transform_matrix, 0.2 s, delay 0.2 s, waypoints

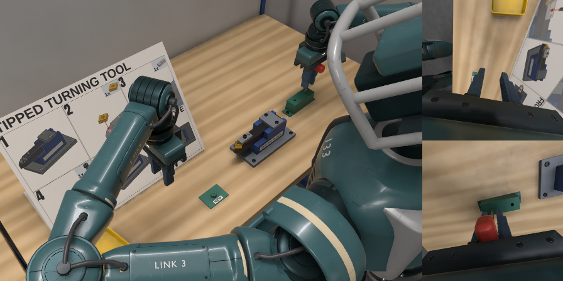R 391 -303 83, 0 0 -100, 1 100 0, 17. L 366 235 150, 0 0 -100, 100 -1 0, 32. Base. Camera -57 495 785, 49 -46 -74, -68 -73 1
right matrix: -1.000 0.012 -0.002 0.391 0.012 1.000 0.000 -0.303 0.002 -0.001 -1.000 0.083; gripper: 0.017
left matrix: 0.006 1.000 0.001 0.366 1.000 -0.006 0.002 0.235 0.002 0.001 -1.000 0.150; gripper: 0.032
base: 0.000 0.000 0.000

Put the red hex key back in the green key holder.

right matrix: -1.000 0.015 -0.002 0.391 0.015 1.000 -0.003 -0.303 0.002 -0.003 -1.000 0.081; gripper: 0.000
left matrix: 0.006 1.000 0.001 0.366 1.000 -0.006 -0.003 0.234 -0.003 0.001 -1.000 0.150
base: -0.001 0.000 0.000
